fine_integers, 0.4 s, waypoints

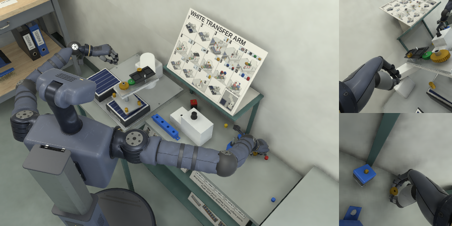R 388 -724 755, 0 0 -100, 65 -76 0, 20, tips 16 28 124, 24 62 125, 6 63 125, -10 40 64, -21 39 57. L 653 82 988, 20 -48 -86, -31 80 -52, 0, tips 13 -40 124, 24 -49 124, 7 -50 125, -10 -41 61, -22 -40 55. Base. Camera -496 -497 2101, 61 15 -78, 22 -98 -2
38801,-72420,75471,29419,10961,23,1967,1554,2795,12386,2385,6209,12518,617,6315,12510,-995,4024,6357,-2098,3947,5680,65315,8230,98750,-5513,28745,-8014,0,1308,-4006,12383,2367,-4894,12444,673,-5021,12518,-967,-4073,6091,-2151,-4032,5530,0,0,0

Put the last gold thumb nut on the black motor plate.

36585,-69963,79246,28904,12261,3,499,1646,3758,12101,2299,5750,12376,635,5814,12311,-987,4018,5882,-2064,3935,5338,65288,8285,98677,-5513,28744,-8014,0,1254,-4263,12306,2325,-4859,12492,647,-4825,12425,-975,-4040,6148,-2128,-4031,5524,1,0,-6
